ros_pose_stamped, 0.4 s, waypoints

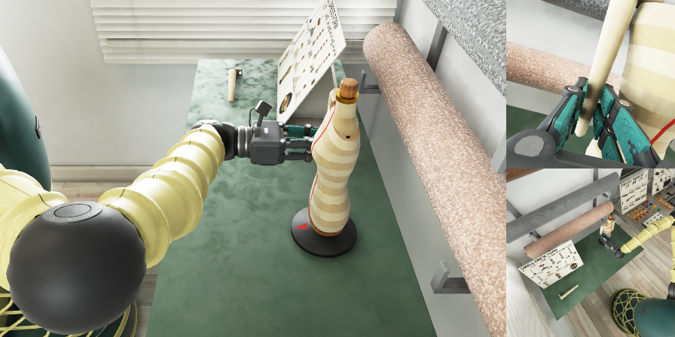R 751 -361 178, 94 -35 -2, -35 -94 0, 19. Base. Camera 373 -929 698, 28 70 -66, 93 -36 1
pose: {position: {x: 0.7511, y: -0.3608, z: 0.1782}, orientation: {x: 0.704, y: -0.129, z: 0.687, w: 0.124}}
gripper: {position: 0.0190}
base: {forward: 0.0000, left: 0.0000, turn_left: 0.000}

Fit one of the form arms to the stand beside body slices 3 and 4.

pose: {position: {x: 0.7516, y: -0.3604, z: 0.1778}, orientation: {x: 0.705, y: -0.130, z: 0.687, w: 0.123}}
gripper: {position: 0.0340}
base: {forward: -0.0001, left: 0.0000, turn_left: 0.000}
